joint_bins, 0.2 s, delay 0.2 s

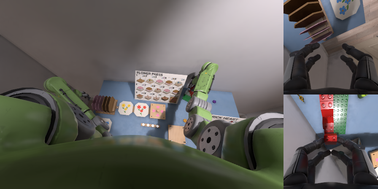R joints 23 23 21 52 141 117 -35, 556 -395 914, 0 1 -100, -90 44 0, 27, tips 18 -21 147, 18 21 147, -18 8 142, -18 -8 142. L joints 53 -28 64 75 58 -146 -21, 291 473 992, -1 0 -100, -89 45 0, 58, tips 19 37 146, 18 -37 147, -18 -37 147, -18 37 146. Torso joints 842. Base. Camera 93 6 1666, 41 4 -91, 11 -99 0

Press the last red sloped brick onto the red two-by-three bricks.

128 129 126 126 129 124 130 24 128 128 128 128 128 128 128 128 128 128 128 128 128 128 128 128 128 128 128 116 128 128 128 128 128 128 128 128 128 128 128 128 128 128 128 128
